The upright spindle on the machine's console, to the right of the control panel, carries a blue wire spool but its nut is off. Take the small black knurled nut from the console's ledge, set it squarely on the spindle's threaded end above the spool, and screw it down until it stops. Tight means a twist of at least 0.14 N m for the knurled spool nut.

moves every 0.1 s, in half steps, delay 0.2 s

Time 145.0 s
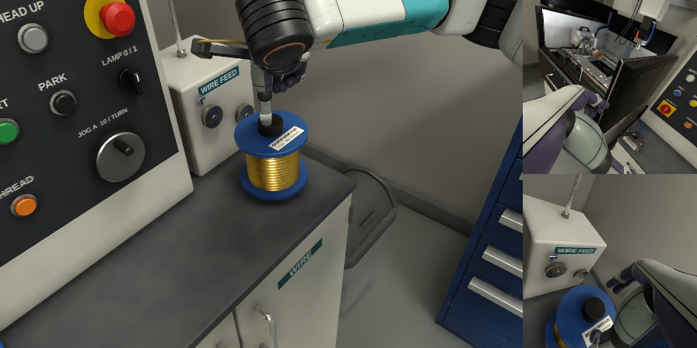C541 R498589392490599514511487599070t513505622i524590623m506591623r492529573l482531565e577554388 L473551237480559578594489533093t515510622i521397619m504395623r487394619l472398598e524579152

R502480443520478512500
R501486449517480509500
R499494459513484506500
R499496469509488506500
R499498484
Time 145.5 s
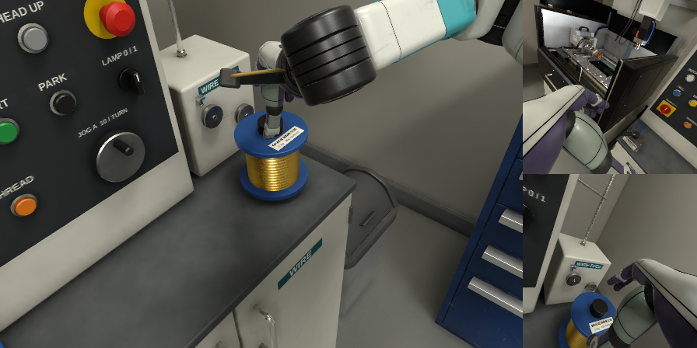C541 R497582377476593529492468595079t514501622i524595622m507595623r491531578l482532570e577554388 L473552237480559578594489532093t515510622i521397619m504395623r487394619l472398598e524580153

hold
hold
hold
hold
hold
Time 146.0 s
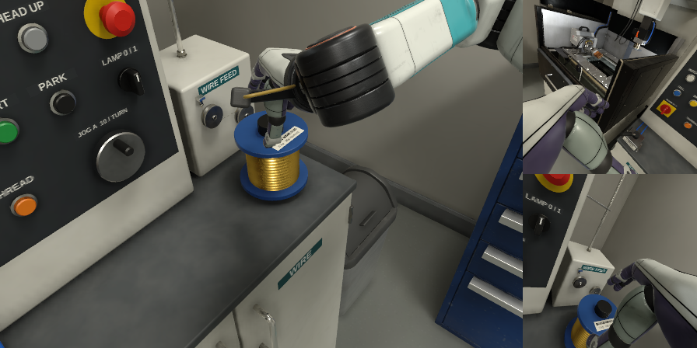C541 R497581373472591531488464593079t514501622i524595622m507595623r491532578l482532570e576555388 L473552237480559578594489533093t515510622i521397619m504395623r487394619l472398598e524580152

hold
hold
hold
hold
hold
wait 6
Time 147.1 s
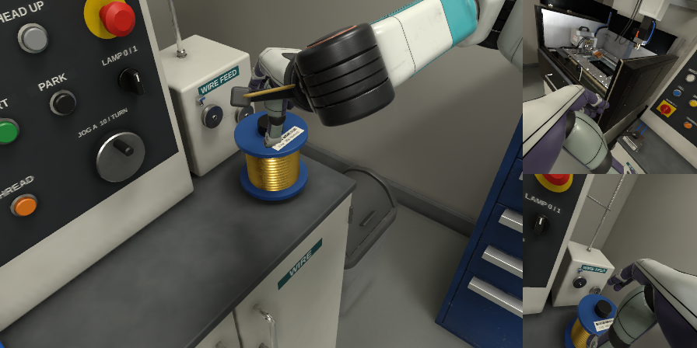C541 R497581373472591531488464593079t514501622i524595622m507595623r491532578l482532570e576555388 L473552237480559578594489533093t515510622i521397619m504395623r487394619l472399598e524580152

hold
R502498500
R498500500e500494498
R498500498e498494498
hold
hold
hold
R504498501 L502498502
done
